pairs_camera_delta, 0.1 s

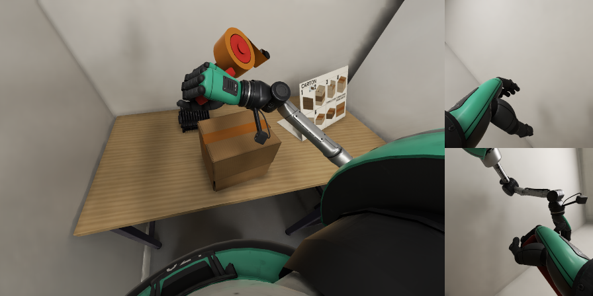R -97 -117 356, -90 3 43, -43 -16 -89, 0, tips 38 65 102, 20 35 73, 6 33 73, -9 33 69, -23 38 54. L -185 -341 248, -27 -14 95, 5 99 16, 84, tips 15 3 124, 21 -96 125, 4 -97 125, -13 -97 122, -28 -98 106. Base. Camera 1409, 1 -64 -77

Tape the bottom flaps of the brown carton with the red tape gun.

R: position x=+1 y=-1 z=-1 rotation rx=+0.9 ry=+0.7 rz=-0.5 thumb thumb_x=-4 thumb_y=+9 thumb_z=-5 index index_x=+2 index_y=+8 index_z=-19 middle middle_x=-1 middle_y=+9 middle_z=-18 ring ring_x=-1 ring_y=+8 ring_z=-22 little little_x=+1 little_y=+0 little_z=+0 | L: position x=+1 y=+0 z=-1 grip=+1 index index_x=+0 index_y=+0 index_z=+0 ring ring_x=+0 ring_y=+0 ring_z=+0 little little_x=+0 little_y=+0 little_z=+0 | base forward=+0 left=+0 turn_left=+0.0
